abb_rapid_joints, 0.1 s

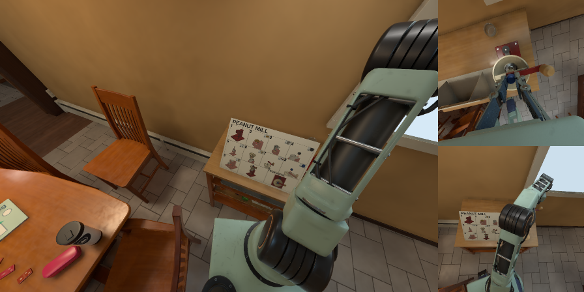R joints 25 38 -27 79 18 67 -36, 450 -383 289, 0 0 -100, -31 -95 0, 21. Torso joints 415. Base. Head 5 52. Camera -6 143 764, 61 5 -79, 9 -100 0
MoveAbsJ [25.0,37.8,-27.1,79.4,17.7,66.7,-36.0], vmax, fine, tool0;
g_MoveTo 20.6;
Set_torso [414.6];
Set_base [0.0,0.0,0.0];
Set_head [5.1,52.0];

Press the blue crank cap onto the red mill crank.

MoveAbsJ [25.0,38.3,-26.9,80.0,17.9,65.7,-36.1], vmax, fine, tool0;
g_MoveTo 12.2;
